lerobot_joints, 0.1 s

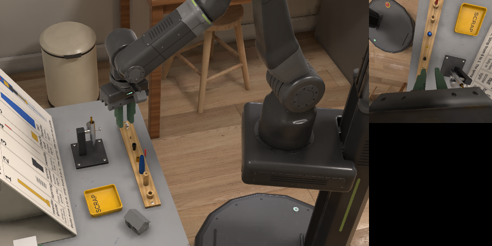R joints -22 30 96 0 53 -106, 485 106 918, 0 0 -100, 78 63 0, 20. Torso joints 419. Camera 308 1238 1991, 2 -73 -69, -100 -7 5
{"j1.pos": -22.4, "j2.pos": 30.1, "j3.pos": 96.4, "j4.pos": 0.2, "j5.pos": 53.2, "j6.pos": -106.4, "grip.pos": 19, "t1.pos": 418.6}

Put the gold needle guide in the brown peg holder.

{"j1.pos": -21.4, "j2.pos": 31.3, "j3.pos": 87.8, "j4.pos": 0.1, "j5.pos": 60.6, "j6.pos": -99.9, "grip.pos": 19, "t1.pos": 418.6}
